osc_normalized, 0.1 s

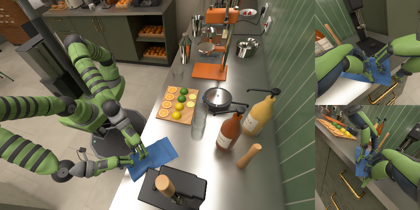R 519 -420 6, 26 24 -94, 83 44 34, 40, tips 15 14 147, 23 68 144, 7 69 143. L 560 -360 27, 10 -29 -95, -95 26 -17, 34, tips 15 -17 147, 23 -66 144, 6 -66 144. Camera 828 -546 707, -30 56 -77, 94 32 -14

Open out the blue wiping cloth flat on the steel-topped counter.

[0.000, 0.000, 0.000, 0.000, 0.000, 0.000, 0.32, 0.000, 0.000, 0.000, 0.000, 0.000, 0.000, 0.000, 0.000, 0.000, 0.000, -0.001, -0.009, 0.000, 0.000, 0.000, 0.44, 0.000, 0.000, 0.000, 0.000, 0.000, 0.000, 0.000, 0.000, 0.000]
